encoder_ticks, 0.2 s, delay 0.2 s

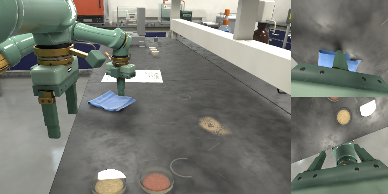R joints 147 27 -96 116 -91 103 -117, 443 -73 135, 0 0 -100, -17 -99 0, 90. L joints -42 117 62 100 132 -101 -61, 565 373 15, 0 0 -100, 81 -58 0, 0. Torso joints 104. Camera 558 -521 363, 11 92 -38, 99 -11 1
3717,2360,951,3372,1013,3225,720,90,1575,3382,2754,3182,3553,898,1353,0,104

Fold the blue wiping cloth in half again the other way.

3717,2360,951,3372,1013,3225,720,90,1586,3425,2755,3141,3584,886,1355,27,104
